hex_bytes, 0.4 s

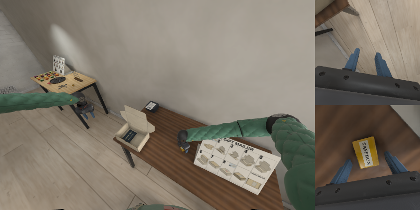R 223 886 438, 16 98 7, 44 0 -90, 82. L -572 675 598, 0 100 0, -94 0 -34, 39. Base. Head 0 41. Camera 906, 0 67 75, 100 0 0

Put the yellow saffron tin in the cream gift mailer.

80080382080080080040B8058027FC800800800A4C800800800800800
